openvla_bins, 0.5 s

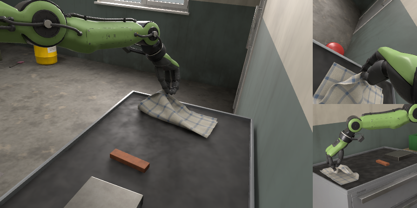R 38 -45 809, 11 97 24, 59 -25 77, 0, tips 15 50 121, 23 59 127, 3 53 125, -12 48 122. Camera 391, 8 -89 -46

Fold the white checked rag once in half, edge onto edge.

124 132 128 127 129 134 0 128 128 128 128 128 128 128 128 128 128 128 128
